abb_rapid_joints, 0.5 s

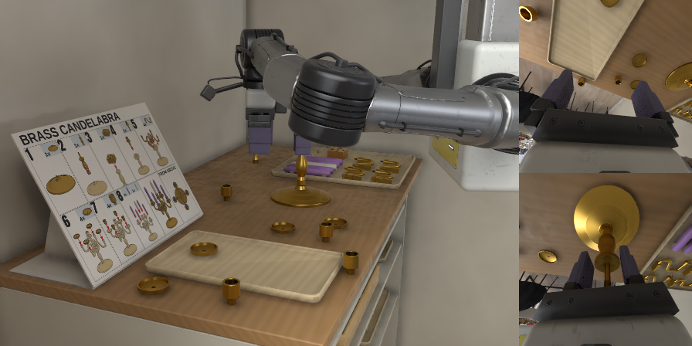R joints 74 60 -70 132 88 -100 67, 383 -250 996, 0 0 -100, 7 -100 0, 43. L joints 98 37 -83 111 100 -98 75, 466 130 1092, 0 0 -100, 0 -100 0, 94. Torso joints 305. Base. Camera 403 1200 1321, 6 -96 -26, -100 -6 1
T_ROB_R: MoveAbsJ [73.7,59.8,-69.6,132.3,88.1,-99.9,66.8], vmax, fine, tool0;
T_ROB_R: g_MoveTo 43.5;
T_ROB_L: MoveAbsJ [98.2,36.6,-83.3,110.8,100.4,-98.4,75.3], vmax, fine, tool0;
T_ROB_L: g_MoveTo 94.0;
Set_torso [304.8];
Set_base [0.0,0.0,0.0];

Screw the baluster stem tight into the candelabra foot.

T_ROB_R: MoveAbsJ [74.4,59.9,-70.4,132.2,88.5,-99.5,-2.8], vmax, fine, tool0;
Set_base [0.1,0.1,0.0];
